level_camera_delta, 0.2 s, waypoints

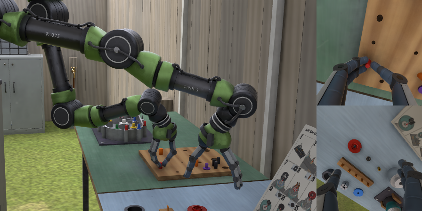R 161 434 1144, 0 100 -1, 90 0 -44, 126, tips 0 -75 146, 12 74 147, -12 74 147. L 26 527 1533, -8 100 -2, 92 8 39, 6, tips 0 12 145, 12 -10 147, -12 -12 146. Base. Camera 567, 1 20 98, 100 -3 0

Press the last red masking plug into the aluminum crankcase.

R500500501501499501500 L500500500500498500494t500495500i500505500m500505500 B500500500
